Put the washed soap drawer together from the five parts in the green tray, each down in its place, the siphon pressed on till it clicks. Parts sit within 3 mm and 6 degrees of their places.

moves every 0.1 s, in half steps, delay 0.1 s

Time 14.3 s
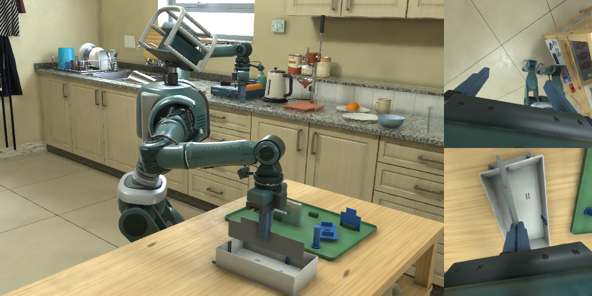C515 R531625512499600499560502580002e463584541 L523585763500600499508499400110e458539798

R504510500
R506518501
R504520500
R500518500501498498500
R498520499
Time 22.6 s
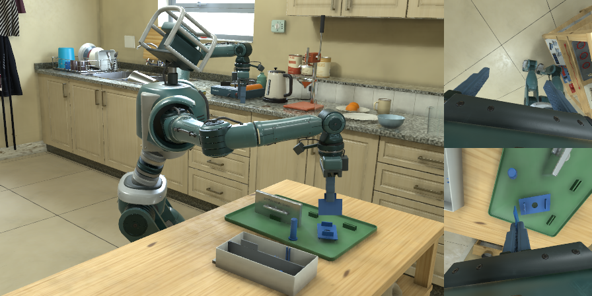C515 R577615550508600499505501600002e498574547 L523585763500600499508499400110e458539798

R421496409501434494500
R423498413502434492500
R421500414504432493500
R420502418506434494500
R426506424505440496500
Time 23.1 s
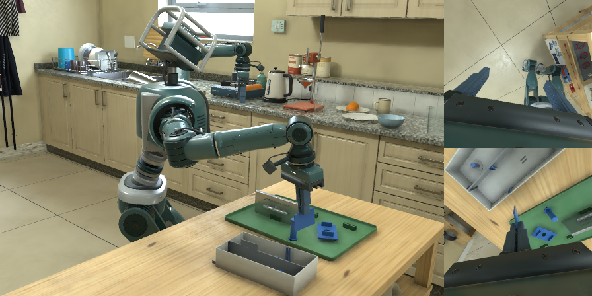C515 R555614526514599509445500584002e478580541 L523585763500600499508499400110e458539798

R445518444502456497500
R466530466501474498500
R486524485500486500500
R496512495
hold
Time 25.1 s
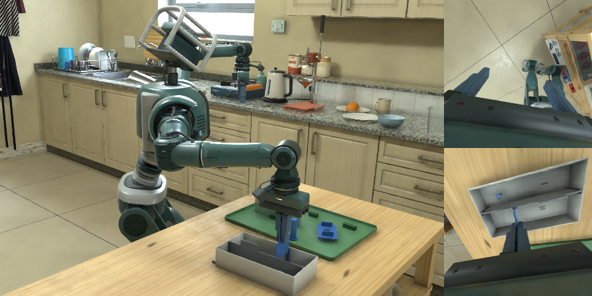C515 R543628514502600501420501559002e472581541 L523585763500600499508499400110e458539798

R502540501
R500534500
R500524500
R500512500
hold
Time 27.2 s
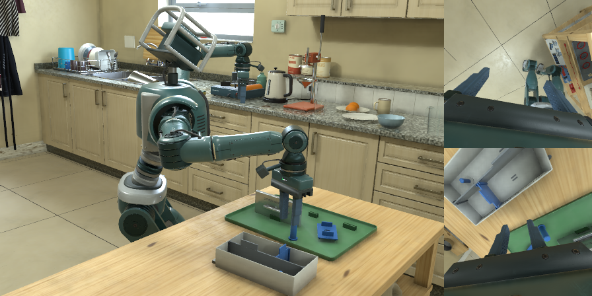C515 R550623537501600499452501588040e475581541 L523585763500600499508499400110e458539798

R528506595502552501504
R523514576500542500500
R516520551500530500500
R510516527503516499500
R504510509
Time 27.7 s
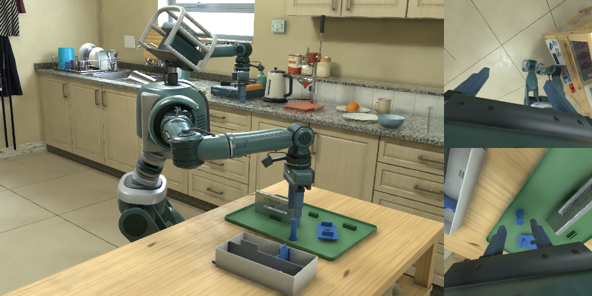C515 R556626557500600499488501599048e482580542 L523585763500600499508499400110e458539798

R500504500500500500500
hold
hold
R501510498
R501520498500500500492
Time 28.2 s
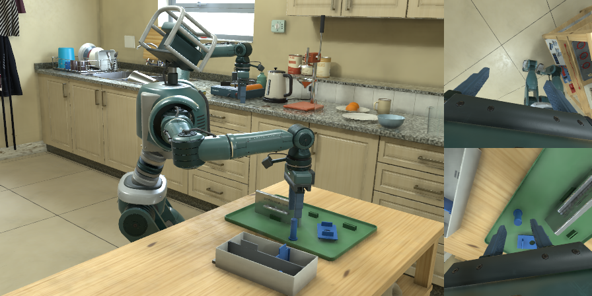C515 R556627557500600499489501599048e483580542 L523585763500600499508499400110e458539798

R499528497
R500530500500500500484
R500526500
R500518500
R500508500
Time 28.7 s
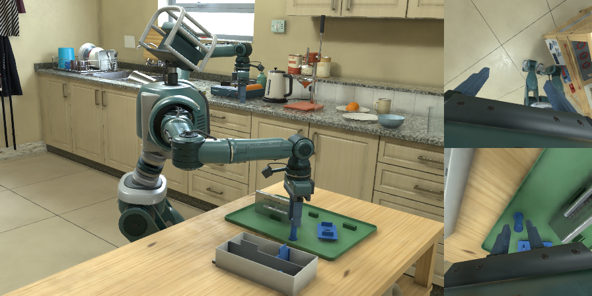C515 R556634557500600499489501599032e483581542 L523585763500600499508499400110e458539798

hold
hold
R500500500500500500468
hold
hold
hold
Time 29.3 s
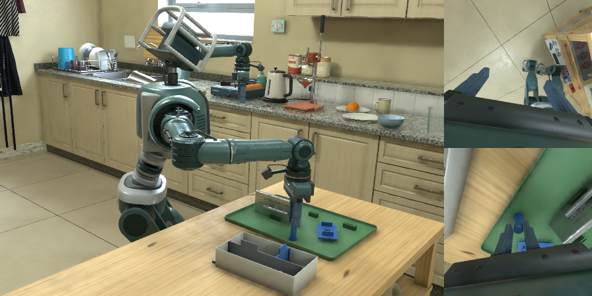C515 R556635557500600499489501599018e483581542 L523585763500600499508499400110e458539798

hold
hold
R500494500
R500482500
R500458500
R498432499
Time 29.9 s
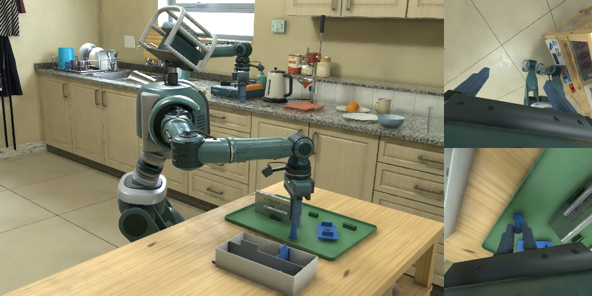C515 R556632557500600499489501599017e483581542 L523585763500600499508499400110e458539798

R498420499
R499422502500500500500
R499442502
R500472500
hold
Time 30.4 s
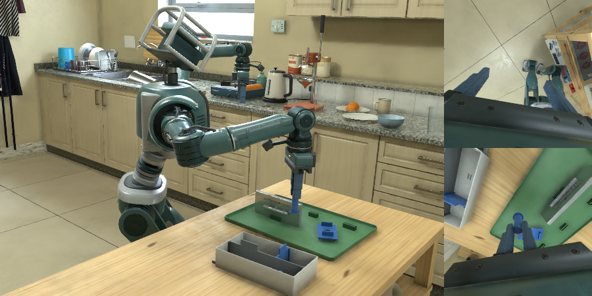C515 R556614557500600499489501599017e484579543 L523585763500600499508499400110e458539798

hold
R494502478
R487502451
R479500421
R474498401
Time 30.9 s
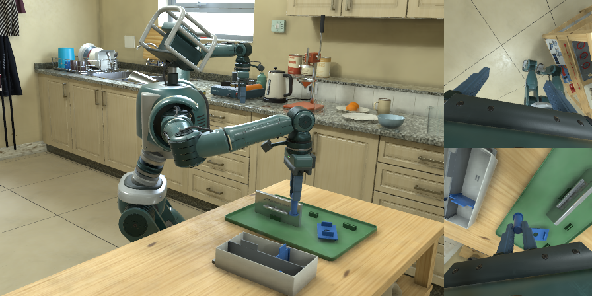C515 R554614550500600499489501599017e482579542 L523585763500600499508499400110e458539798

R469500391
R469502387
R471502383498500499500
R472502386
R471504388
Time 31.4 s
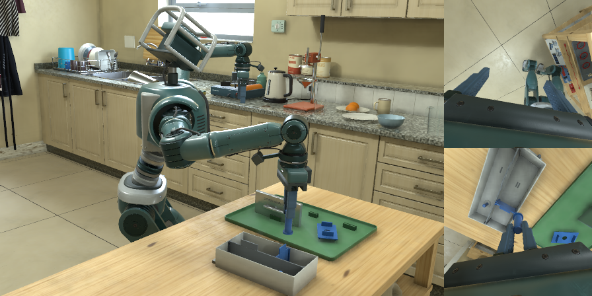C515 R546614519500600500489500599017e477580541 L523585763500600499508499400110e458539798

R472506393
R479516421
R487524448
R494522475
R500516493
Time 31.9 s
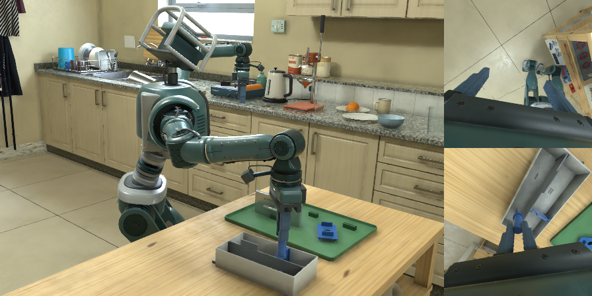C515 R540618498500600499489501599017e480579542 L523585763500600499508499400110e458539798

R500508500
R502504501
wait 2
R500500500
hold
R500502500
R500512500
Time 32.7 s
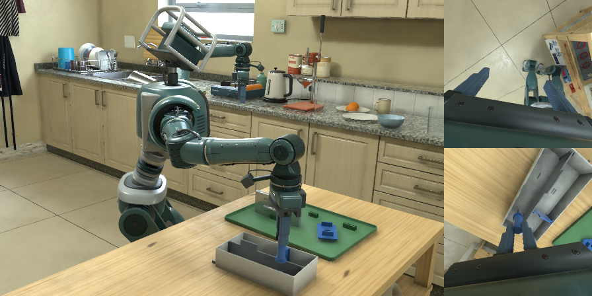C515 R540620498501600499489501599017e480580542 L523585763500600499508499400110e458539798

R499522502
R497526501
R498524499
R501520498
R500520500
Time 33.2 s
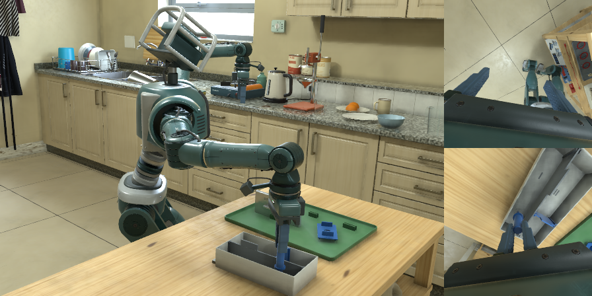C515 R540625498500600499489501599017e479580542 L523585763500600499508499400110e458539798

R500518500
R500516500
R500510500502500501500
R500504500
hold
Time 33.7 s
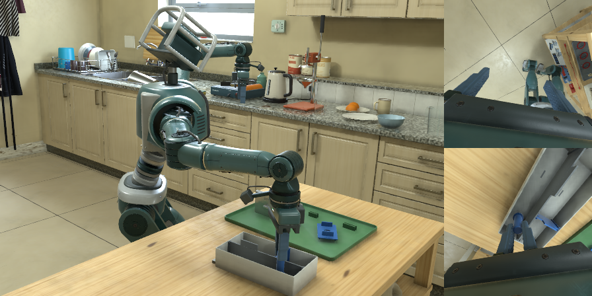C515 R540630498500600499489501599017e479581542 L523585763500600499508499400110e458539798

hold
R499510502
R497520501499500502500
R498524499
R498520499
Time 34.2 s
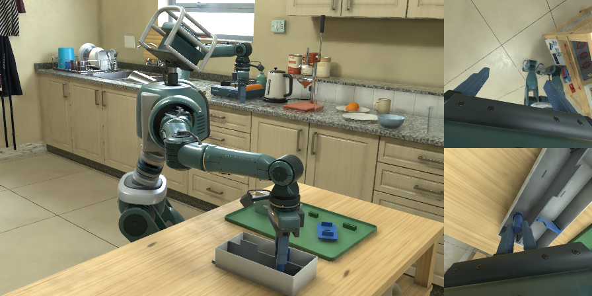C515 R540632498500600499489501599017e479581542 L523585763500600499508499400110e458539798

R500516500
R500516500
R500520500
R498522499
hold
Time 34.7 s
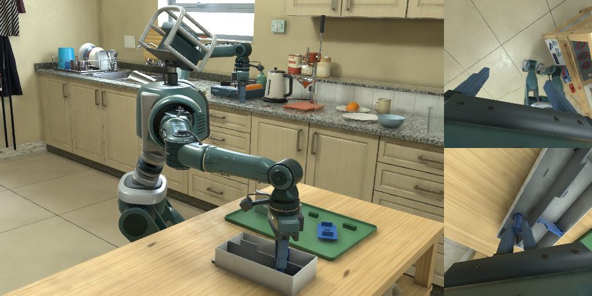C515 R540634498500600499489501599017e479581542 L523585764500600499508499400110e458539798

hold
R498514499
R498506499
R498498499
R498492499
R500490500
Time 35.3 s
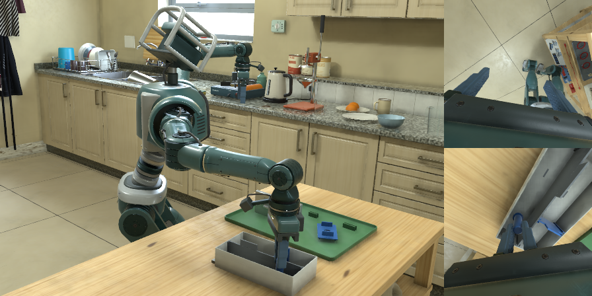C515 R540634498500600499489501599017e478581542 L524585763500600499508499400110e458539798

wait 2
R499498502
hold
R499504502
R500510500500500500515
R500508500500500500514
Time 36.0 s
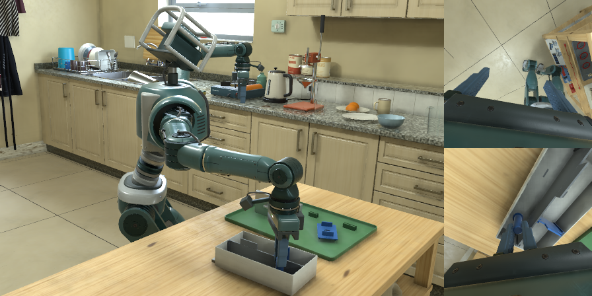C515 R540634498500600499489501599017e478581542 L523585763500600499508499400110e458539798

hold
hold
R500498500
R499480502
R501462505500500500505
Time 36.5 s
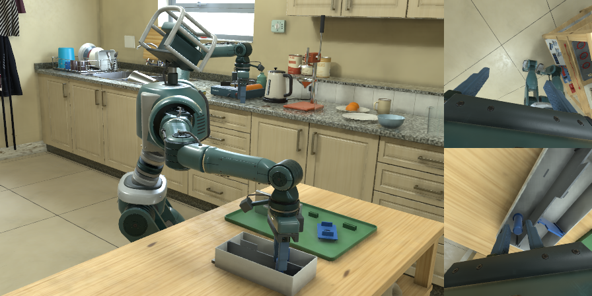C515 R540635498500600499489501599031e478581542 L523585763500600499508499400110e458539798

R515450523500502500500
R533450547500506500511
R549468575500510500500
R558486595500512500513
R561496601502512501500
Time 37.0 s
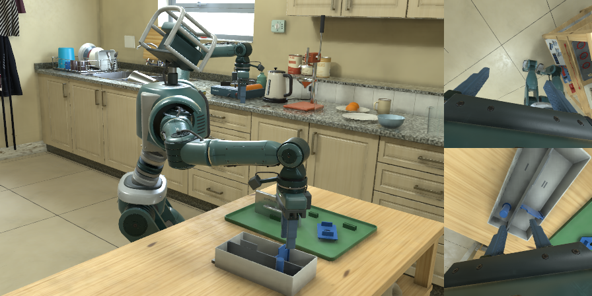C515 R546623508500600498493502600046e479580542 L523585763500600499508499400110e458539798

R563498602502512501513
R565500603500514500500
R565500606500514500512
R564502605500512500500e555496516 Le500500500
R563502606502512501512
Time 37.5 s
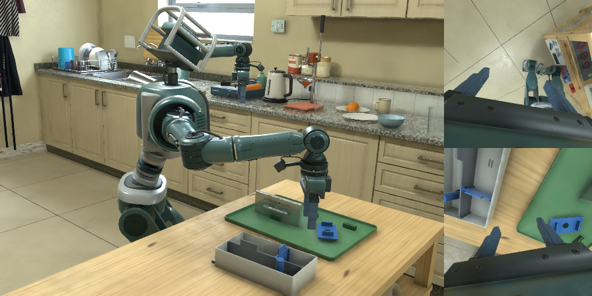C515 R564623536500600498505502600077e490581544 L523585763500600499508499400110e458539798

R564500605503512499500
R560506600501512498507
R548514580500510500500
R535520555500508500500
R519518527
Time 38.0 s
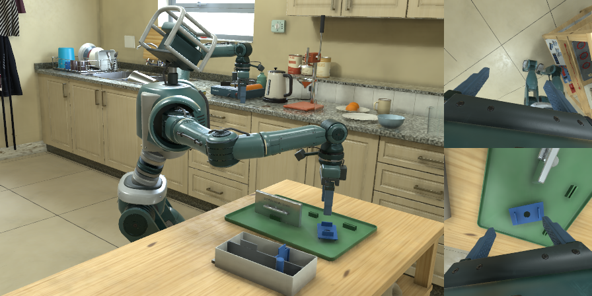C515 R580624562499600499516501599094e506581551 L523585763500600499508499400110e458539798

R505510508
R500504500
hold
hold
hold
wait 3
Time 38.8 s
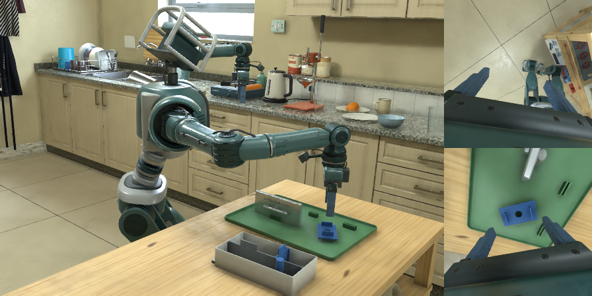C515 R582627566500600499518501598094e509582553 L523585763500600499508499400110e458539798

R500520500
R500542500500500500494
R500560500
R500566500500498500494
R500554500
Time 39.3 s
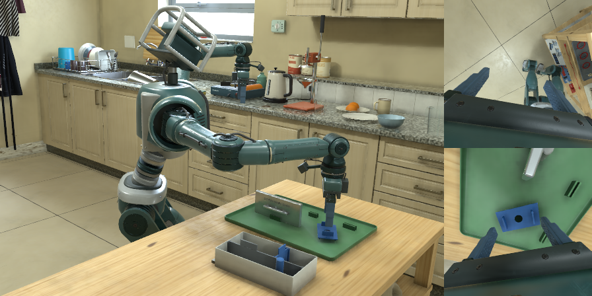C515 R582637566499600499518501598084e508584552 L523585763500600499508499400110e458539798

R502536501
R502518501
hold
hold
R498500499500500500460
R498500499500500500460
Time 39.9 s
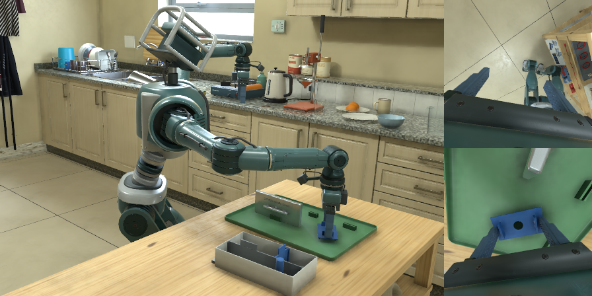C515 R582643566499600499517501599083e508587553 L523585763500600499508499400110e458539798

R500500500500500500460
R500500500500500500460
R500498500500500500490
R500486500500500500490
R500470500500500500490
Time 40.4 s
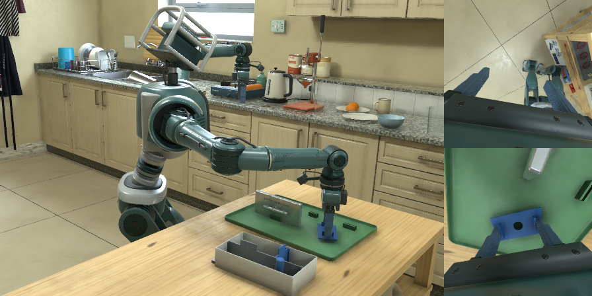C515 R582643566499600499517501599069e508587553 L523585763500600499508499400110e458539798

R499444502
R502422501
R500420500
R500430500
R500458500
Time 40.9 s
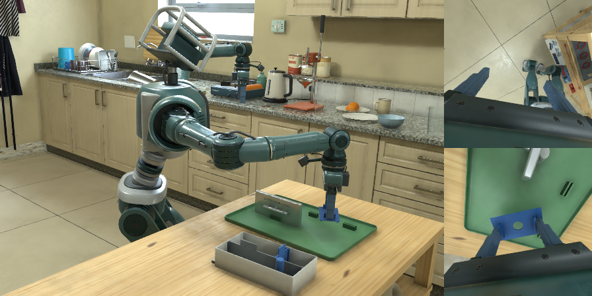C515 R582628566500600499517501599069e509583553 L523585763500600499508499400110e458539798

R500486500
hold
hold
R487500478500490500500
R470500452500478500500
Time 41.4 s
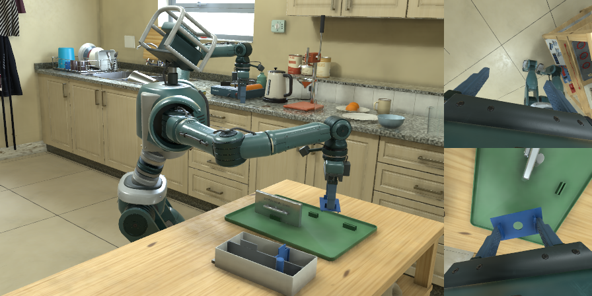C515 R582622566499600499516501599069e509581553 L523585763500600499508499400110e458539798

R454500424501466498500
R444500406500458500500
R438498396500454500500
R436498392500450500500
R435500394500450500500
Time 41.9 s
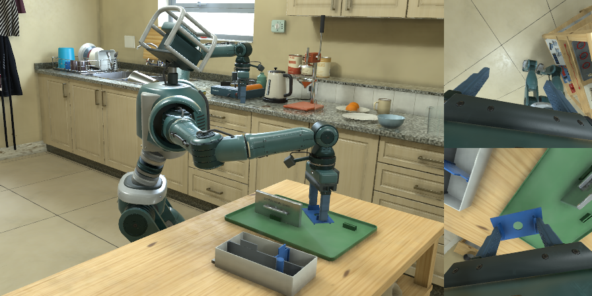C515 R568622542501600499479501598069e495581546 L523585763500600499508499400110e458539798

R435500394499450502500
R434500391499450502500
R436500392500450500500
R437500394500450500500
R442500401498454499500
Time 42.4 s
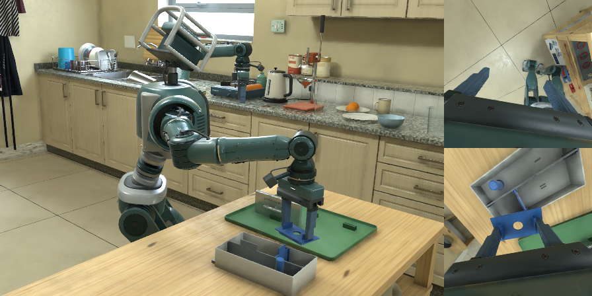C515 R550622513501600500437500578069e482580542 L523585763500600499508499400110e458539798

R453508422497464501500
R466516447499474502500
R483514474499486502500
R495508492
hold
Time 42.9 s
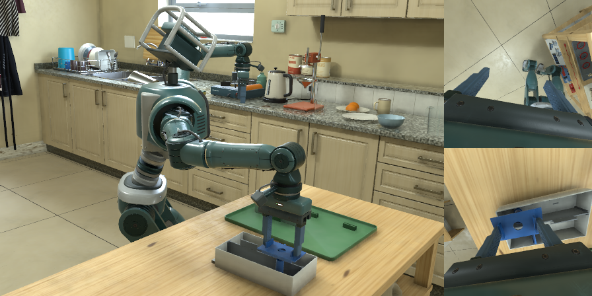C515 R540625498500600500420500560069e480580542 L523585763500600499508499400110e458539798

hold
hold
R498510499501500498500
R496520500
R496522500501502498500
R498518499
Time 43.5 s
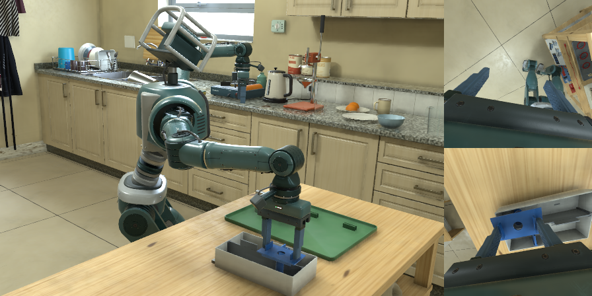C515 R540627498501600500420501560069e479580542 L523585763500600499508499400110e458539798

R500518500
R500518500
R500516500
R500514500
R500512500
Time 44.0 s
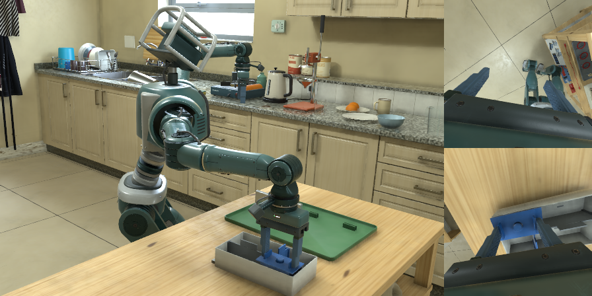C515 R539632498501600500420501561069e478581542 L523585763500600499508499400110e458539798

R500508500
R500504500
hold
hold
R500504500500500500514
R500504500500500500512
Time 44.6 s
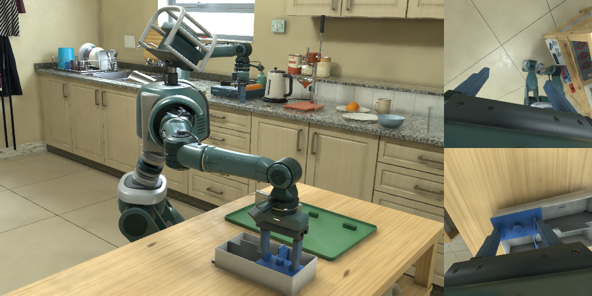C515 R539633498501600500420501561069e478581542 L523585763500600499508499400110e458539798

hold
hold
R500492500
R500478500
R501462514500492500500
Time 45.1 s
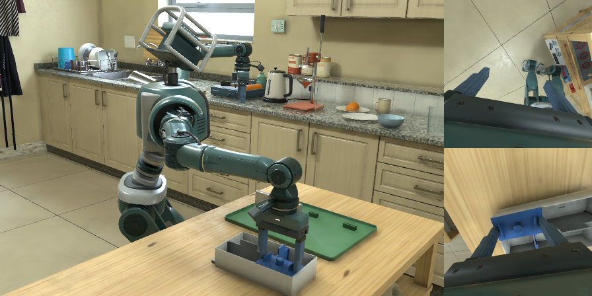C515 R539633498501600500420501561081e478581542 L523585763500600499508499400110e458539798

R503450539500482500500
R505456570500468500492
R507476599500454500500
R509494614500448500491e465502496
R512500621500444500500e478506498
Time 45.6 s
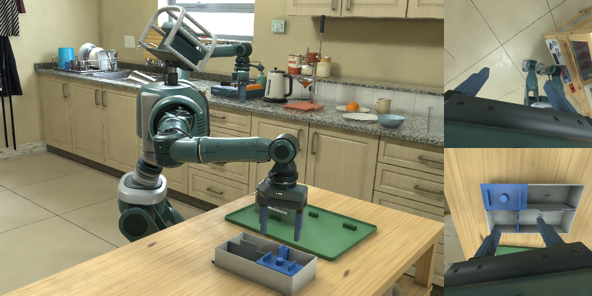C515 R541623515502600499407502536069e471579541 L523585763500600499508499400110e458539798

R514502622502444501494e492502498
R513502624502444501500e504498498
R512502621502444501495e513500498
R512500621502444501500e522502502
R512500625502442501495
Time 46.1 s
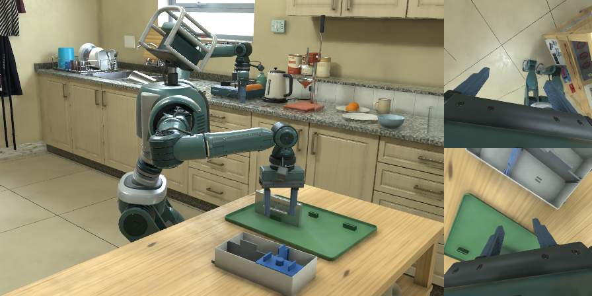C515 R544623548502600499401501484057e469580541 L523585763500600499508499400110e458539798

R509500626502442501500
R509500623500444500495
R511500620500446500500
R511502608502450501497
R508506588502458501500
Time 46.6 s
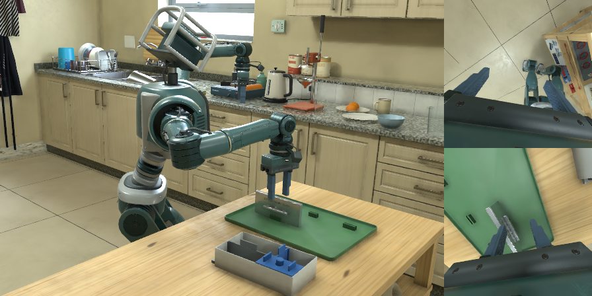C515 R547623581502600500423501436045e482581542 L523585763500600499508499400110e458539798

R505508559502472501500
R502508524
R500506504
hold
R500500500
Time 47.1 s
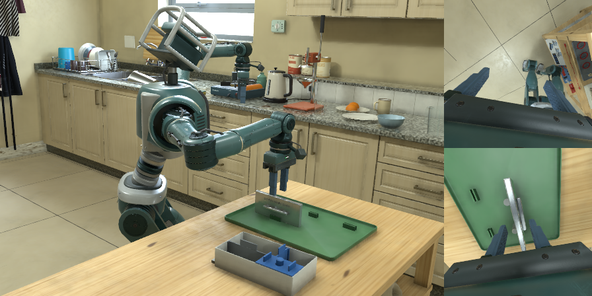C515 R548625591501600500434501424044e490582544 L523585763500600499508499400110e458539798

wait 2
R503510499e498494499
R504522500500502500491
R503530499500504500500
R502534501500502500482
R500528500
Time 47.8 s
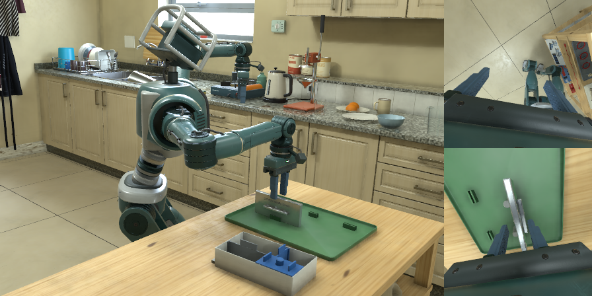C515 R548629591501600501433501425036e490581544 L524585763500600499508499400110e458539799

R500520500
hold
R500502500
hold
R500500500500502500474
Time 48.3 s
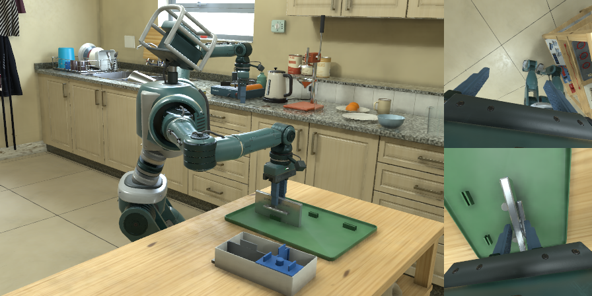C515 R548633591501600501433501426026e490582544 L523585763500600499508499400110e458539798

hold
hold
hold
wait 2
R500492500
R500480500
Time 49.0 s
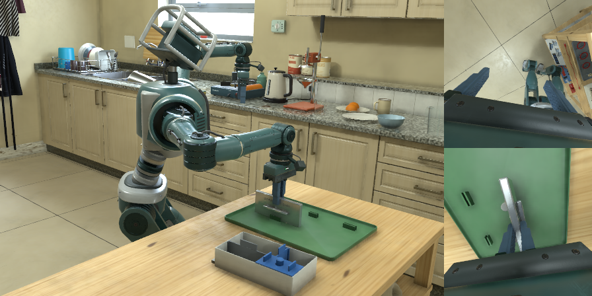C515 R548633591501600501433501426012e490582544 L523585763500600499508499400110e458539798

R502458501
R502432501
R500420500
R498420499
R498444499
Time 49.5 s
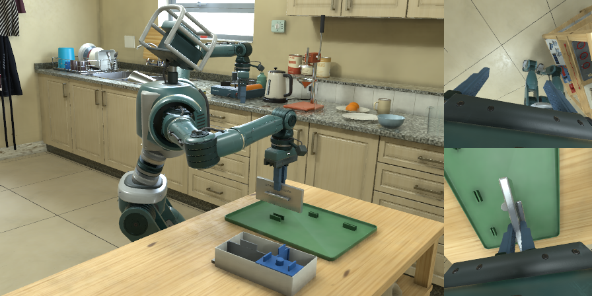C515 R548620592501600501433501426012e491580545 L523585763500600499508499400110e458539798

R500474500
hold
hold
hold
hold
R486500480500514500500
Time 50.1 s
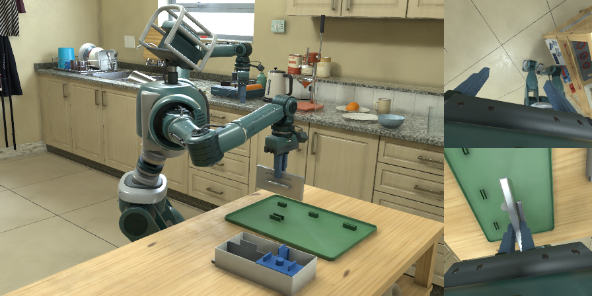C515 R548612591501600501433501426012e493579545 L523585763500600499508499400110e458539798

R469500458500530500500
R450500438501546498500
R439500422500558500500e398504480
R433500412500564500500e393512488 Le499504497
R433498409500566500500
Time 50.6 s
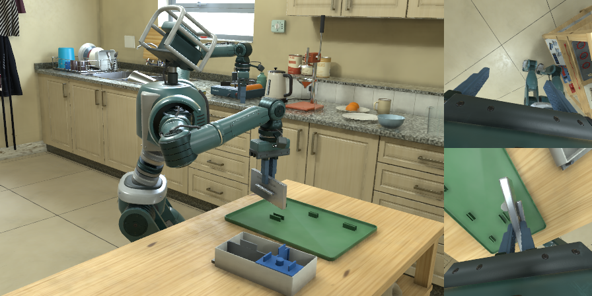C515 R537613576501600500410501457012e476579541 L523585763500600499508499400110e458539798

R430498406500570500500
R429500407499570502500
R431500408501568503500e402480521
R432498407502568501500e405450528
R433500409500566500500e415438534
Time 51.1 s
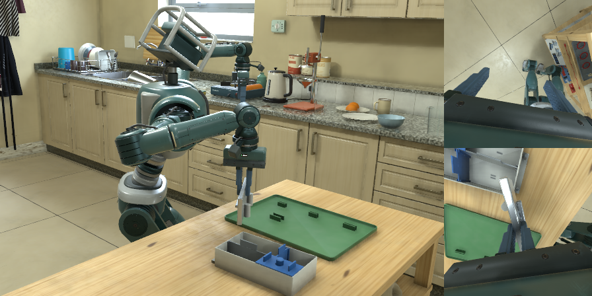C515 R518613551501600501402501521012e448579543 L523585763500600499508499400110e458539798

R439504415497562501500e433460530
R456518437497546501500e457482521
R473532463500526500500e477496512
R489528484500512500500
R498516496
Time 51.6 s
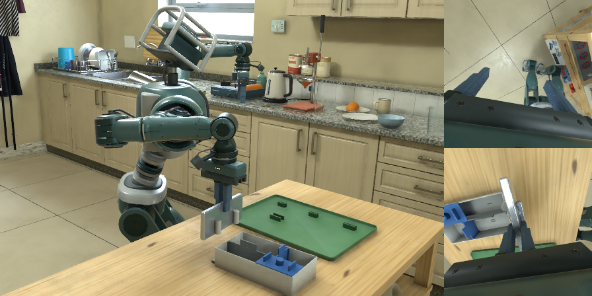C515 R505617534501600500420501560012e432570550 L523585763500600499508499400110e458539798

R500508500
R500506500
hold
hold
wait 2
R501510503
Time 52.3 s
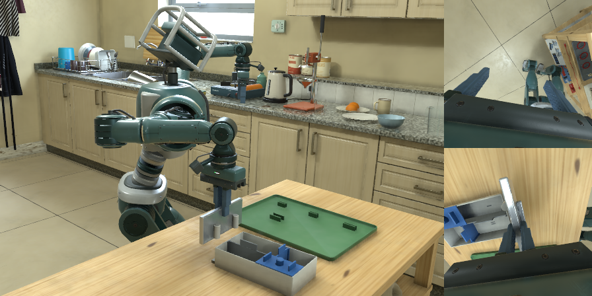C515 R505619534501600500420501561012e432571550 L523585763500600499508499400110e458539798

R502522504
R501524503499498502500
R500520500
R501518498500500500500
R503516499
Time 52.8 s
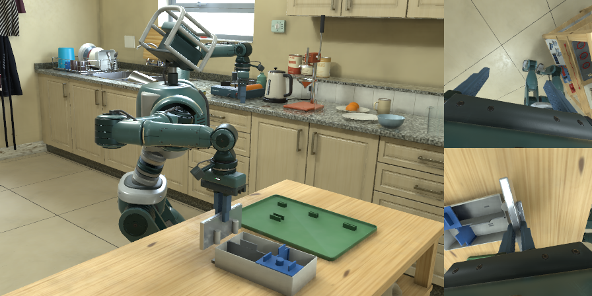C515 R505624534500600499420501560012e432571550 L523585763500600499508499400110e458539798

R503516499
R501516498
R500516500
R499516502
hold
